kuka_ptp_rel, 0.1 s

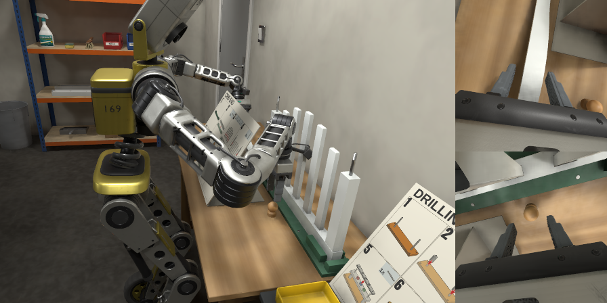R joints 56 57 -61 117 -107 98 -125, 383 -239 82, 0 0 -100, 0 -100 0, 54. L joints 69 73 -82 86 -59 72 -86, 427 337 80, 0 -58 -82, -100 -1 0, 53. Torso joints 392. Base. Camera 43 -1019 588, 22 88 -41, 98 -21 5

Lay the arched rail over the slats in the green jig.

R: PTP_REL {A1 -0.35, A2 -0.01, A3 -0.20, A4 -0.13, A5 -0.39, A6 -0.40, A7 -0.10}
